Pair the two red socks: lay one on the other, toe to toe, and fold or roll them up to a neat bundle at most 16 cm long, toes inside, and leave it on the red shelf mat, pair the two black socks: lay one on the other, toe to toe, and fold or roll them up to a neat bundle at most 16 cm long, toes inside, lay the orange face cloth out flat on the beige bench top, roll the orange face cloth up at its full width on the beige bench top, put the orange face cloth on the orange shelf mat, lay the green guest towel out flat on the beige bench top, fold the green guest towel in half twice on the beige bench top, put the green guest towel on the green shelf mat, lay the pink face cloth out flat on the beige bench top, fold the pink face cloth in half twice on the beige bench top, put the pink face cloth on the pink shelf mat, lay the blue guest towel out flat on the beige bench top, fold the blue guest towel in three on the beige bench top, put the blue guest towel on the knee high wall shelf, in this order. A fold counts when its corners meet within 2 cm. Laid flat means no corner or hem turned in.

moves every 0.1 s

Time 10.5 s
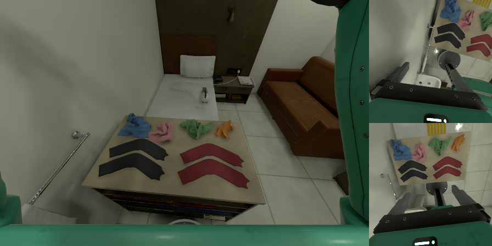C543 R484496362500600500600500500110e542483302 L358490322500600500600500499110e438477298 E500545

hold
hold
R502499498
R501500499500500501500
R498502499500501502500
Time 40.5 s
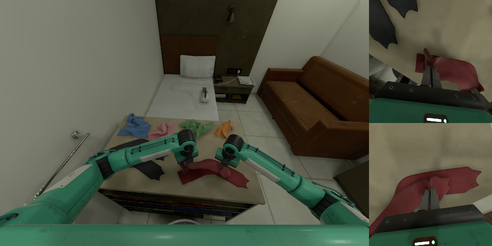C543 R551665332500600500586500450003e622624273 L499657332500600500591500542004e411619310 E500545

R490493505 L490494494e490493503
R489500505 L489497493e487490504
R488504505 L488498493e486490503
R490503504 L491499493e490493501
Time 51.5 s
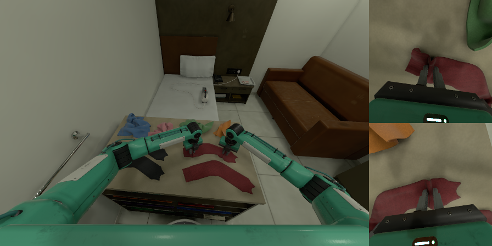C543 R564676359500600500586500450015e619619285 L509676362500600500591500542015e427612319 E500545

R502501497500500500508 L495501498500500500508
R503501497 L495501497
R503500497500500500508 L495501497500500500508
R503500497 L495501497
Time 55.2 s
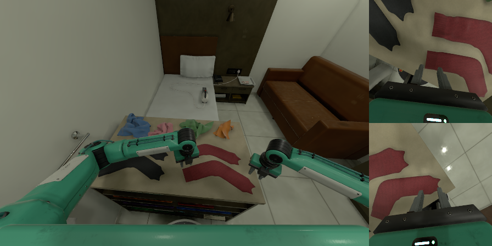C543 R584652315500600500584500446036e652590251 L499652329500600500596500527036e408610317 E500545

R497512496500502500503 L501513497500500500503
R495525494500503500497 L503526495
R494531492500503500500 L505532493500500500494
R495530491501503500496 L505531494501500500493
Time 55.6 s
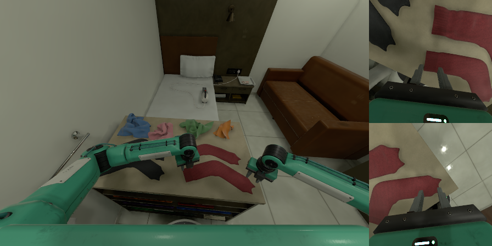C543 R583661313500600500582500443036e650594250 L501661327500600500596500527033e409614314 E500545

R494530491501503500506 L504531494
R495528492500503500500 L503529494e503510493
R496521495 L502522496500500499500e502506496
R499514498 L501514498
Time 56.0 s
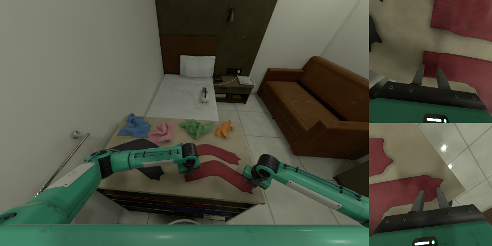C543 R581673310500600500580500440032e648599248 L502673325500600500596500527032e410618311 E500545

R500510499 L499510499
R499508499 L499508499
R499504499 L499505499
hold
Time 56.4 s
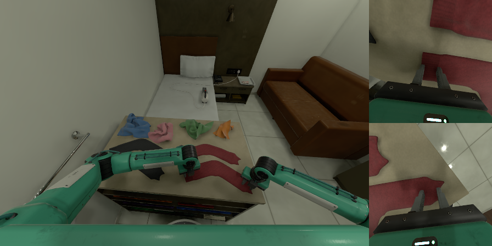C543 R581676310500600500580500440032e648601248 L502676326500600500596500527032e410619311 E500545

R499502499
hold
R499502499500500500493 L499502499500500500493
R498502499 L500502500
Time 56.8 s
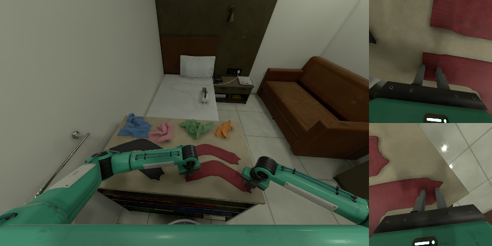C543 R581676310500600501580501440025e648601248 L503676326500600500596500527025e411619311 E500545

R498502499500500499494 L501502500500500500490
R497502500 L502502500
R498502500499500500495 L502502500500500500496
R498502501 L502502500
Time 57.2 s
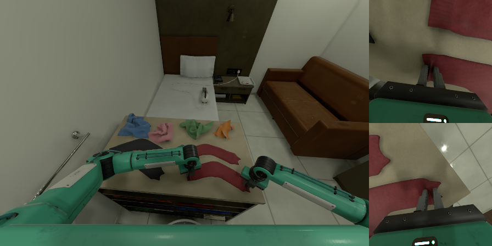C543 R581676311500600500580500440015e647602249 L504676326500600500596500527015e412619311 E500545

R498502501500500500495 L502502500500500499494
R497502501 L502502500
R497502500500500499497 L501502500500500500497
R497502501 L502502500
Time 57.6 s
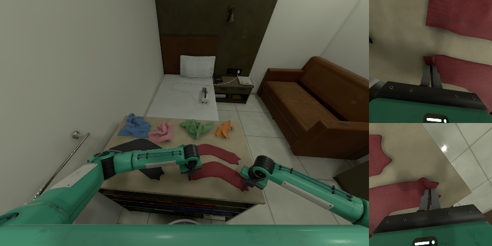C543 R580676311500600500580500440006e647603250 L505676326500600500596500527005e413619312 E500545

R497502501500500500495 L502502500
R497502501
R497502501 L501502500
L501502500500500500490
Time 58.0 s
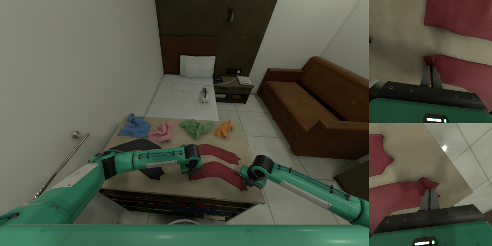C543 R579676312500600500580500440003e646604250 L505676327500600500596500527004e414619312 E500545

hold
hold
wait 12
R500485505 L500485504
R500468510 L500468508
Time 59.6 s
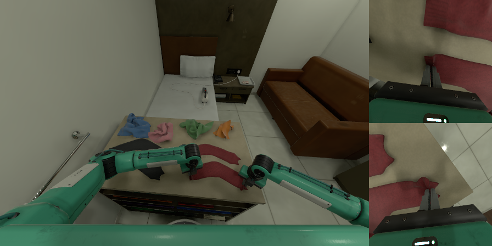C543 R579676312500600500580500440003e646603251 L505676327500600500596500527004e414619312 E500545

R499460512 L499460511
R498460511 L498461511e500481514
R498462511 L498463513
R498465512 L498465514500500500500
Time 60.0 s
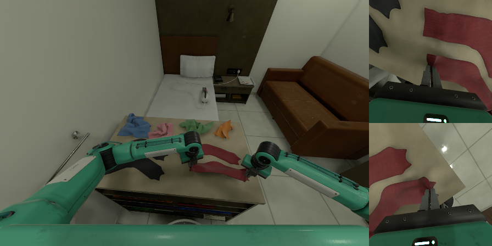C543 R579657318500600501580500440003e647599255 L505658333500600500596500527004e414611318 E500545

R498467514 L498467514
R497469515 L497469514
R496472518 L496472517
R495476521 L496476520
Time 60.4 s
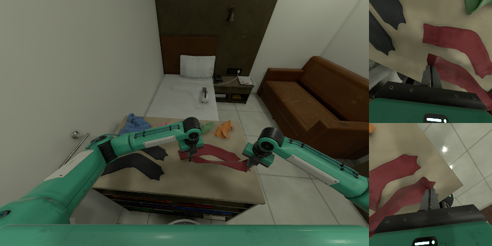C543 R578644325500600500580500440003e645599262 L504644339500600500596500527004e414605322 E500545

R494483528500498500500 L495482525
R493489534500497500500 L493488530500499500500
R492494539500497500500 L491494535e499486507
R491497542500496499500e480505535 L490497538501499500500
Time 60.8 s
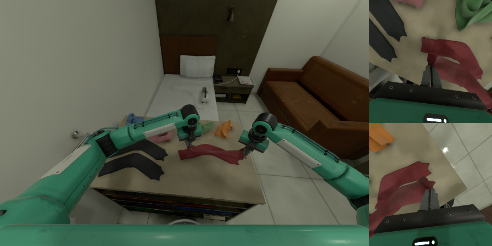C543 R575639340500600500582500442003e638603274 L502639352500600500596500528004e415599324 E500545

R491498543500496499500e483494537 L490498539501499500500
R492497544501496500500e483492535 L490498538
R493498544501496500500e480497532 L490498538501499500500
R492498544501496500500 L490498538
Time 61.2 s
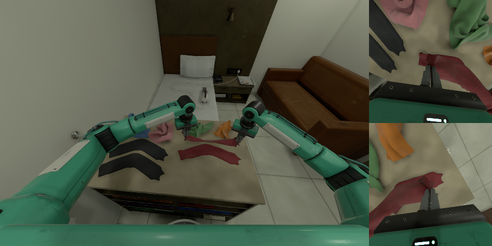C543 R572639359500600499585499447003e630601289 L498638369500600500596500529004e416594327 E500545

R491498544501496500500 L490498538501499500500
R491498541501497500500 L490498536
R494499525501498500500 L493499521
L497498506
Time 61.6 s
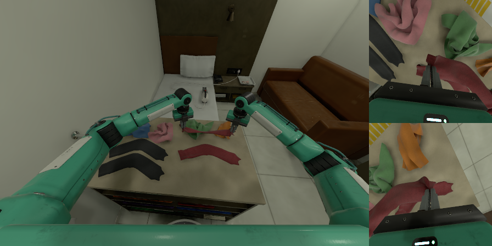C543 R569638374500600499587500451003e621601299 L495638383500600500595500530004e420591328 E500545

hold
hold
R499499499
hold
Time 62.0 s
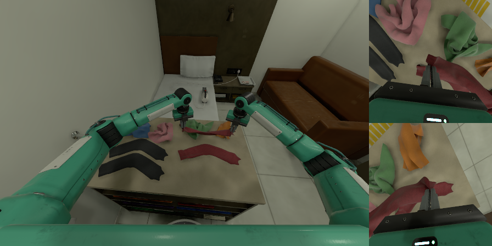C543 R569638375500600500587500451003e621601300 L495638384500600501595500530004e419591329 E500545

R498499500 L499500500
R498499500 L499500500
hold
hold
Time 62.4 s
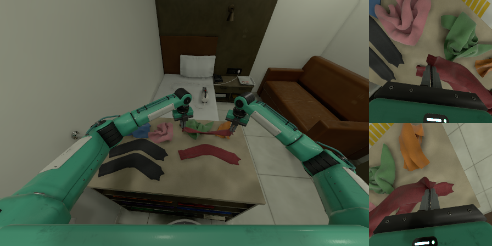C543 R569638375500600500587500451003e621601300 L495638384500600501595500530004e420591329 E500545

hold
hold
hold
hold
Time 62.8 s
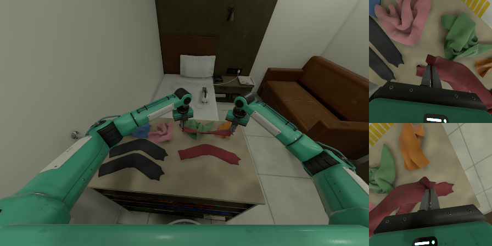C543 R569638375500600500587500451003e621601300 L495638384500600501595500530004e420591329 E500545

hold
hold
hold
hold
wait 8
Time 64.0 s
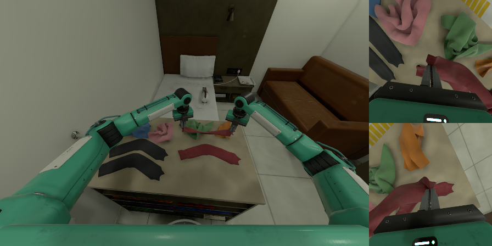C543 R569638375500600500587500451003e621601300 L495638384500600501595500530004e420591329 E500545

hold
hold
hold
hold
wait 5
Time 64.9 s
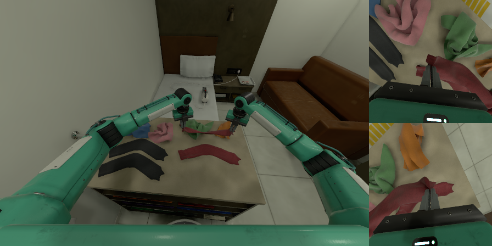C543 R569638375500600500587500451003e621601300 L495638384500600501595500530004e420591329 E500545

R500505489 L500506490
R501512479 L501512480
R503514475 L502515476
R503513476 L502514476
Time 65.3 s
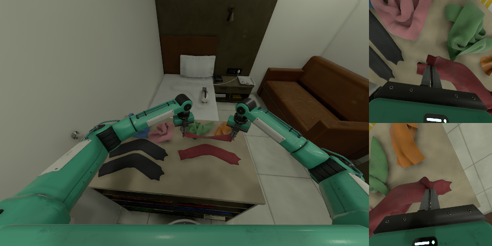C543 R570643368500600500587500451003e624603295 L496643377500600501595500530004e417595327 E500545

R502514479 L502515478499500500500
R501515481 L502516481e496509495
R501516485 L501516485
R500517488 L500517487
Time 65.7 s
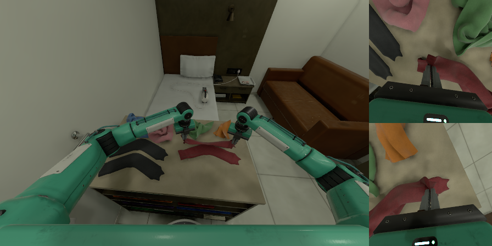C543 R571651361500600500587500451003e628605288 L497650369500600500595500530004e415599324 E500545

R500518491 L499518490
R500518492 L499518493
R500518493 L500518493
R500517493 L501516493
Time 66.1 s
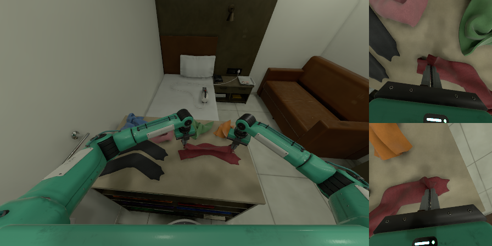C543 R571659358500600500587500451003e629608285 L497659366500600500595500530004e415603322 E500545

R500510495 L500509495
L499503498
hold
L499499499
hold
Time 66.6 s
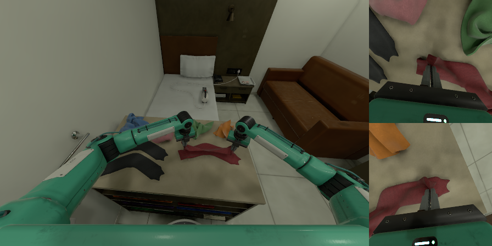C543 R571661357500600500587500451003e629609283 L497660366500600500595500530004e415605321 E500545

hold
hold
R500498499 L499498498
hold
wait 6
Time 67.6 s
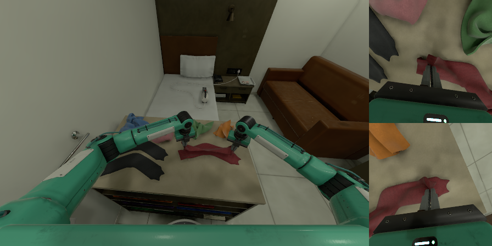C543 R572660357500600500587500451003e629609283 L497660365500600500595500530004e415605321 E500545

R499505495e501499500 L500505496
R499511492 L500511493
R500513491 L500514491
R500513491 L500513491
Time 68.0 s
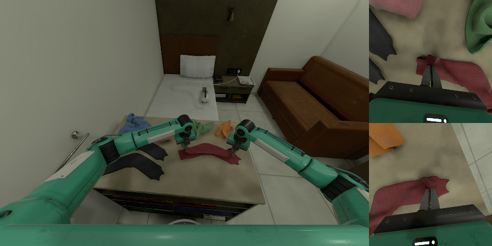C543 R572665355500600500587500451003e630609282 L498664363500600500595500530004e415607320 E500545

R500513492 L500513491
R500514492 L499513492
R501513493 L499514493
R500512494 L499514494e501504497
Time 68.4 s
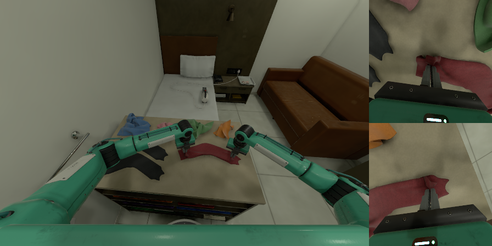C543 R572672351500600500587500451003e630611279 L498671360500600500595500530004e415610318 E500545

R500512495 L500513495e501503498
R499511496 L500511496e501503497
R499507497 L499507497
hold
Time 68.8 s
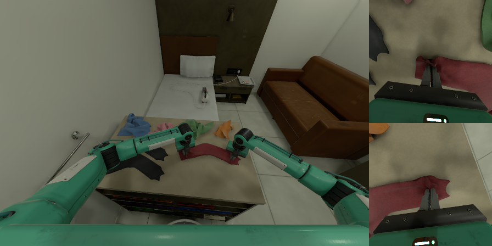C543 R572676350500600500587500451003e630612278 L498676359500600500595500530004e415612317 E500545

hold
hold
hold
R501500498500500500514 L498501498500500500515
R502500498500500500511 L497500498500500500511
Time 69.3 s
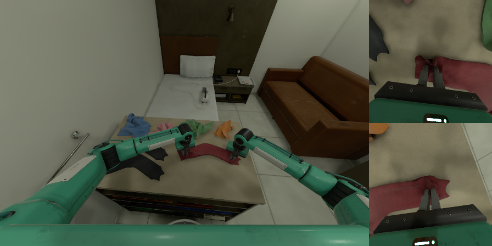C543 R572676350500600500587500451006e630612278 L498675359500600500595500530014e415612317 E500545

R503500497 L495500498
R502500497500500499507 L495501498500500500507
R503500497 L496501498
R503500497500500500515 L496500498500500500507
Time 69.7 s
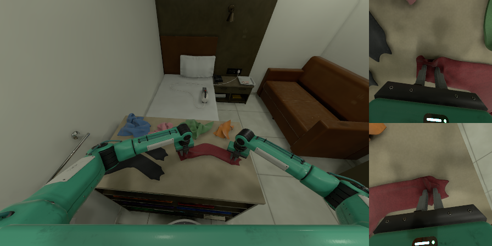C543 R574676349500600500587500451014e631612277 L496676359500600500595500530028e414612317 E500545

R503500497 L495500497
R502500497500500500522 L496500497500500500507
R502500498 L495500498
R502499498 L496499499
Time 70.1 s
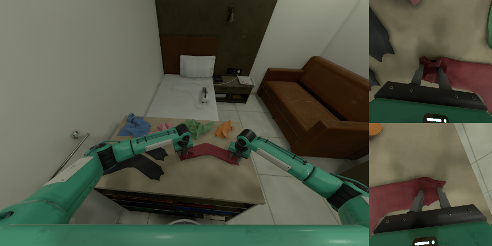C543 R575676349500600501587501451036e632611276 L494676358500600500595500530036e412612316 E500545

R501494498 L497494499
R500488498 L498488499
R500484499 L499485499
R499482500 L499482499
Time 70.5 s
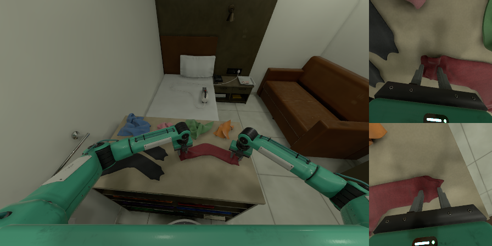C543 R575671348500600500587500451036e633610275 L494671358500600500595500530036e411611317 E500545

R500475503 L497474503
R501467506 L495466507
R502462508 L494463508e495482510
R502463507 L494464507
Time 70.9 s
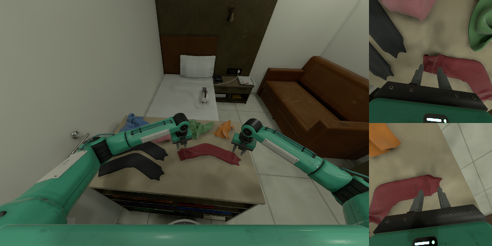C543 R576657351500600501587500451036e634606278 L492657361500600500595500530036e409605320 E500545

R501477504 L495477504
R500492500
hold
R499499499 L500499499
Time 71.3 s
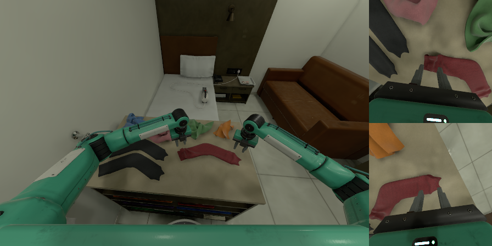C543 R577653352500600500587500451036e635604279 L492653362500600500595500530036e408602321 E500545

R499501499 L497498498
R497511496 L483494495500502499500
R495522494500500500504 L468489490500505499500
R494526493 L460486488500506500500
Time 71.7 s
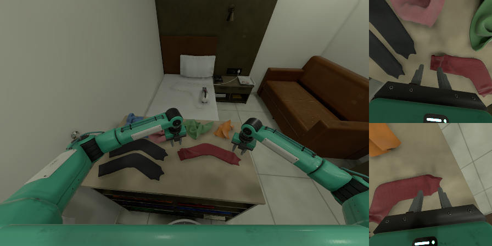C543 R575660351500600500587500451040e634606278 L483650359501600500597499526036e401602319 E500545

R494526493 L460485489500506500500
R494526493 L462485489500506500500
R494526493e495508498 L463486488500506500500e466487487
R496520495 L465489487500508501500
